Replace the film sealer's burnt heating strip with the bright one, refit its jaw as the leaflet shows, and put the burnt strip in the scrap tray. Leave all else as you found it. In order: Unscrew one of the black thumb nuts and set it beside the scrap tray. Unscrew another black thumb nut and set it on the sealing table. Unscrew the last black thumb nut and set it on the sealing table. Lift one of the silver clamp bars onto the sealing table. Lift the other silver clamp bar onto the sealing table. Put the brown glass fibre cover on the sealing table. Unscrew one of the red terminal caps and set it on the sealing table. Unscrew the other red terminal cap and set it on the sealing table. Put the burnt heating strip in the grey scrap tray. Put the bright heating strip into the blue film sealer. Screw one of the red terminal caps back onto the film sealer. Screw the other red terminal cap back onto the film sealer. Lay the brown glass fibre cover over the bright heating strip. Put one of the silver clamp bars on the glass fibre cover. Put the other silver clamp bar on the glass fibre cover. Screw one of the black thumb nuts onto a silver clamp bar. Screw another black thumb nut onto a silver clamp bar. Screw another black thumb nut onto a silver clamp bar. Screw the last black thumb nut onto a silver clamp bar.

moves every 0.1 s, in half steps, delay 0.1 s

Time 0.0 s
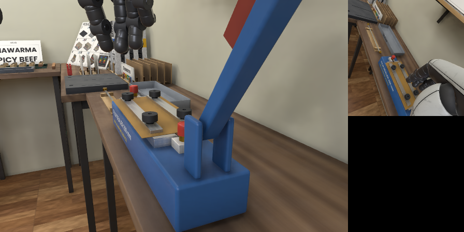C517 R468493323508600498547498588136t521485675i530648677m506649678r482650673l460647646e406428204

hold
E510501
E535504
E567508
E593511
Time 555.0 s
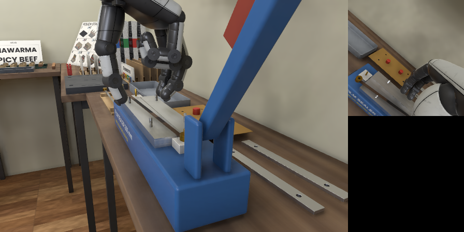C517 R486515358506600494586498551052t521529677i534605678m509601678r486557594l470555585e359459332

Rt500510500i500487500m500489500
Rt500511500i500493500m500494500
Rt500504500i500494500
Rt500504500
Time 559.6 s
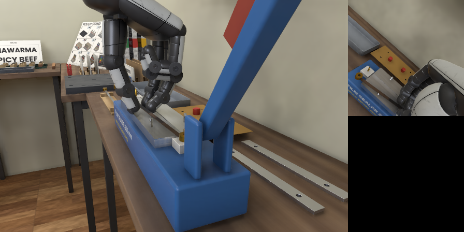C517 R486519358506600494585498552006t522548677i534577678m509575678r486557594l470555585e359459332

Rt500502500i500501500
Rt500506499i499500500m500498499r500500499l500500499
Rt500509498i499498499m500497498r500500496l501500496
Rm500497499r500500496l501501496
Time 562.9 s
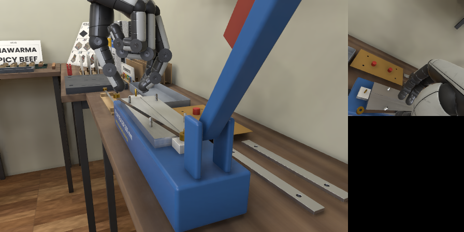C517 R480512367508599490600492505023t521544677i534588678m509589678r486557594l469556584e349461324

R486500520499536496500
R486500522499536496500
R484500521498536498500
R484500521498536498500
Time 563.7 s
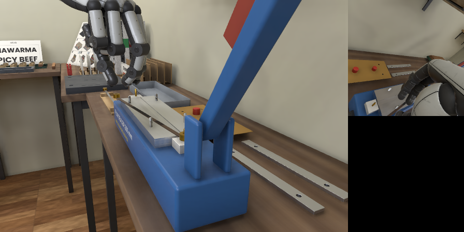C517 R475511377510598483586483452023t521544677i534588678m509589678r486557594l469556584e361459323

R486508522498536500500
R488510522498538500500
R490512523498538500500
R492512521498534500500
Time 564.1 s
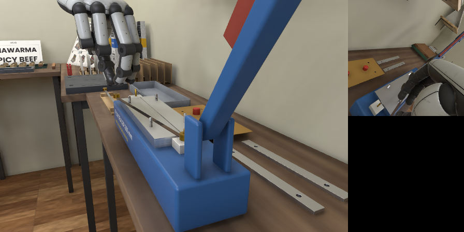C517 R472512382508598480569480431023t521544677i534588678m509589678r486557594l469556584e370458330

R493514517498528500500
R494516513498520500500
R494514511500512502500
R495510507
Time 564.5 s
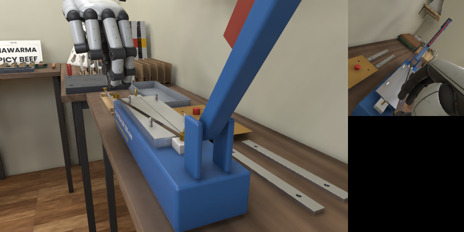C517 R471515386506597478553478418023t521544677i534588678m509589678r486557594l469556584e377458339

R497508504
R498506500
R500504498
hold
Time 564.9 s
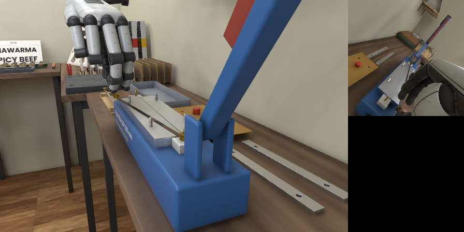C517 R471517387505597478551478417023t521544677i534588678m509589678r486557594l469556584e378459340

hold
hold
R500504498
R500508498
R501510496
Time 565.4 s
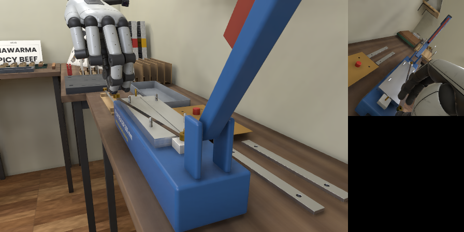C517 R471517387505597478552479417023t521544677i534588678m509589678r486557594l469556584e378459340

R499508496
R498506498
hold
hold
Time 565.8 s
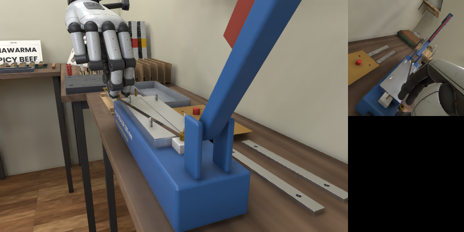C517 R471519387505597478552479417023t521544677i534588678m509589678r486557594l469556584e378459340

R500498498
hold
hold
hold
R501498496
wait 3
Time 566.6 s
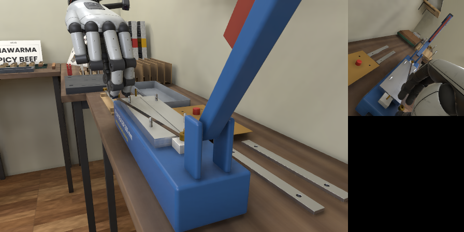C517 R471519387505597478552479417023t521544677i534588678m509589678r486557594l469556584e378459340

R498500498
hold
R500502498
R500502500
R500504500
hold
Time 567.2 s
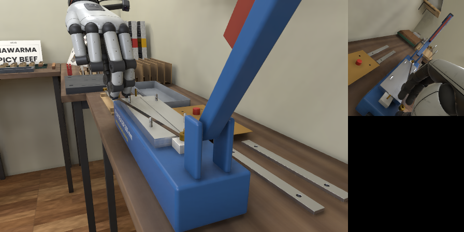C517 R471520387505597478552479417023t521544677i534588678m509589678r486557594l469556584e378459340

R500502498
R498502498
R498502500
R500498498
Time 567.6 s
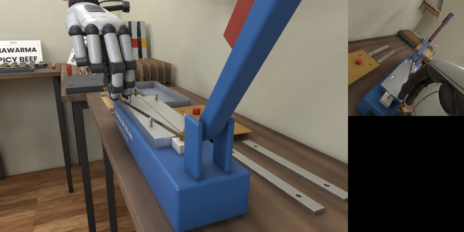C517 R471521387505597478552478417023t521544677i534589678m509589678r486557594l469556584e378459341

R500498498i499500500
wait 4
Rt500502500i500499500m500498500
Rt500505500i500496500m500495500
R500498498t500505500i500495500m500495500
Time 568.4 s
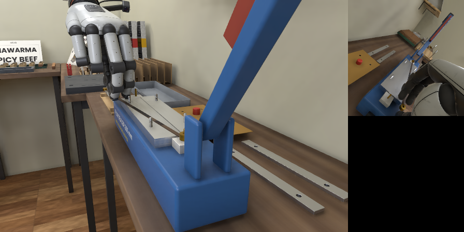C517 R471520387505597478552479417023t522544677i533589678m509588678r486557594l469556584e378459341

Rt500505500i500495500m500494500
Rt500504500i500495500m500494500
R498498498t500504500i500495500m500494500
Rt499500500i500494500m500494500
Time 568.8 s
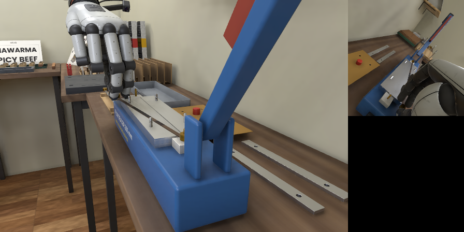C517 R471520387505597478552479417010t522550677i533583678m509581678r486557594l469556584e378459341

Ri500494500m500499500
Ri500494500m500500499
Rt500507498i500498499m500496498
Rt501512497i499497498m500493497r500501497l501500497
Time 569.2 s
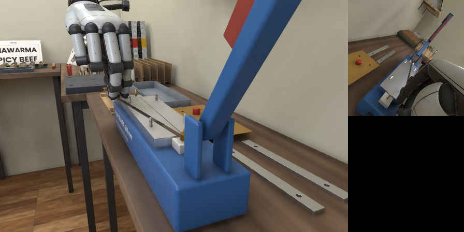C517 R471520387505597478551478417007t521550677i534577679m509578679r486557594l469556584e378459340

Rt502517495i498495497m500491496r500500496l501501496
Ri498494497r500500496
Rt501515495m499493497r500500496l501501496
Rr500500496
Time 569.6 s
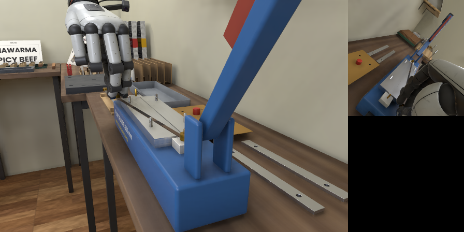C517 R471520387505597478552479417001t522553676i533576677m509575677r486557590l470557581e378459340

Rr500501496l500501497
Rr500501496l500501497
hold
Rr500501496l500501497
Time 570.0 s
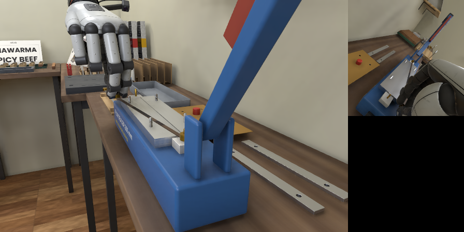C517 R471520387505597478552479417000t522553676i533575677m508573676r486558585l470558576e378459340

R500498498
hold
R500496498r499502498l500501499
R500494498
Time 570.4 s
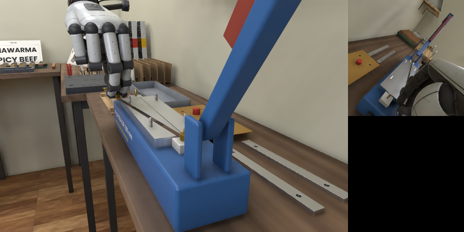C517 R471520387505597478552479417000t522554676i533575677m508573676r486559581l470559573e378459340

R500494498
R503496496t500509497i500499500m500499500
R503496494t500502499i501501501m501502501r500500501l501499501
R503496496t500501500i501502501r500499503l501498503
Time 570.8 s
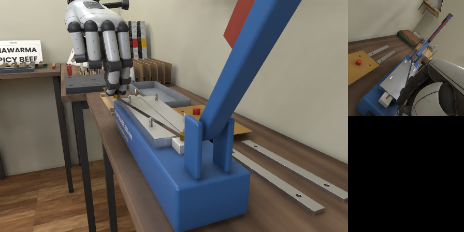C517 R471519387504597478552479417000t522557675i532573676m508570675r486560580l469560573e378459340

Rt500502500r500499504l501498504
Rr500499504
Ri500499500m500501501l501499502
Rt499503499r500500502l500499502
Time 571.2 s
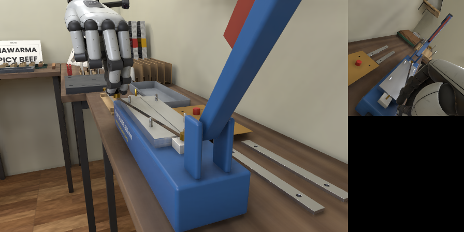C517 R471519387504597478551479417000t523556676i533575677m509571676r486559584l470558576e378459340

hold
hold
R500500498
Rt500505499i499499500m500500501
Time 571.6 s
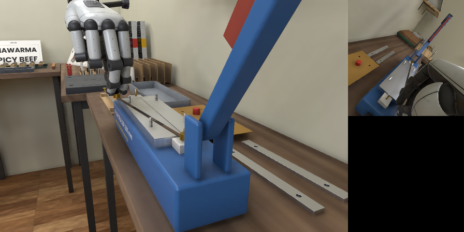C517 R471518387504597478551479417000t522557676i533574677m509571676r486559586l469557578e378459340

Rt500503499i500499500
hold
Rt499504499l501500500
Rt499501500i500502500m500503500r500499502l501500502
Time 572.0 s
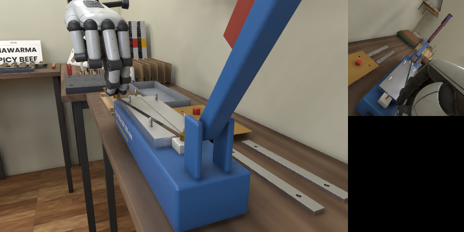C517 R471518387504597478551479417000t522557676i533574677m509571677r486559586l469557578e378459340

Rt499496501i500506501m500508501r500500503
Rt499494501i500508501m500511501r500500503l500499502
Rt499494500m500509501r500500503l500500502
Rt500495500i500503500r500500503l500500502
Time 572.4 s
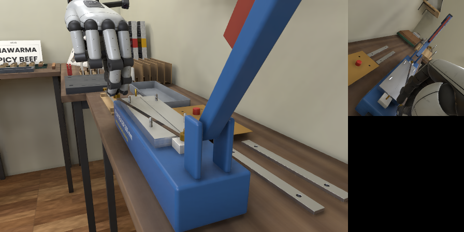C517 R471519387505597478552479417004t522554677i533579678m509578677r486559589l470556580e378459340

Rt500498500r500500503l500500503
Ri500501500r500499502
Rt500501500
Rr500499501
hold
R500500498502500500500
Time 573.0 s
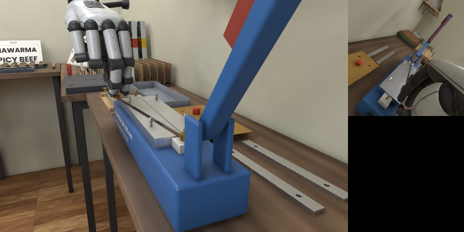C517 R471519387505597478552479417011t521550676i533583678m509583678r486557594l470556584e378459340

R501500496
R501502496502500500500
R501502496504500503500
R500504498
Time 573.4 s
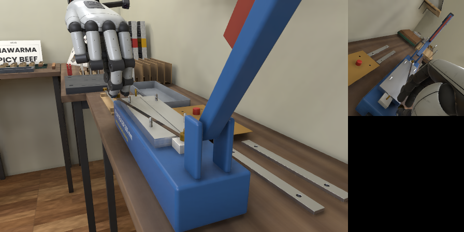C517 R471519387504598479552480417011t521550676i533583678m509583678r486557594l470556584e378458340

R500504498
R500504498502500500500
R499502496504500501500
R499502496504500503500
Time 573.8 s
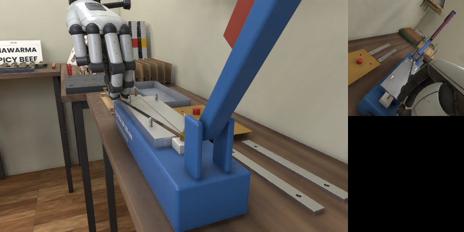C517 R471520386503598481552482416011t521550676i533583678m509583678r486557594l470556584e378458340

R500502498504500503500
hold
hold
R498504498
R495504495500498500500i501500500
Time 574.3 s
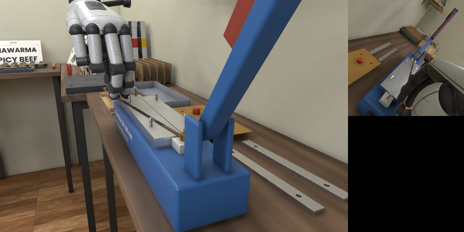C517 R471520386502598483552484416011t521550677i533583678m509583678r486557594l470556584e377458339

R491504494500496500500
R489504494500496502500
R491502494500496502500
R491504492500496502500
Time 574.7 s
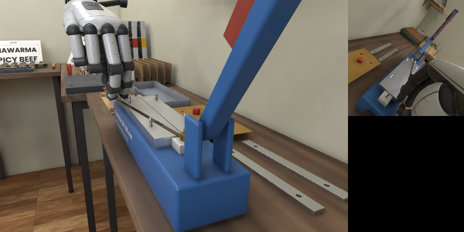C517 R470520386503598482554484417011t521550677i534583678m509583678r486557594l470556584e376458338

R489504492502496502500i499500500
R489504494502496502500
R504502501500500500500
R508502503
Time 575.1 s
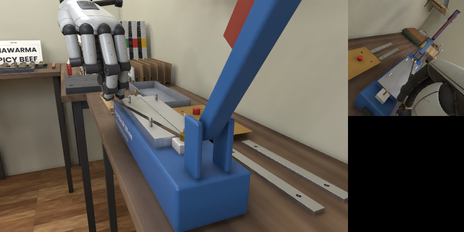C517 R468520385503598483557484419011t521550677i534583678m509583678r486557594l470556584e374458335

hold
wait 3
R496502499
R494502497500498502500
R492502497500496502500
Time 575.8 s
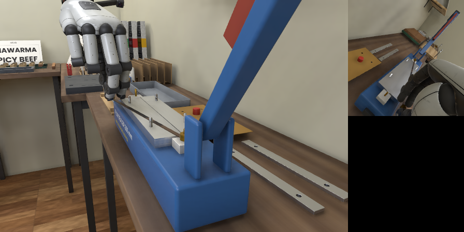C517 R469520385503598482556484419011t521550677i533583678m509583678r486557594l470556584e374458336

R491502494
R491502494502498502500
R493502493502498502500
R493502495500498502500
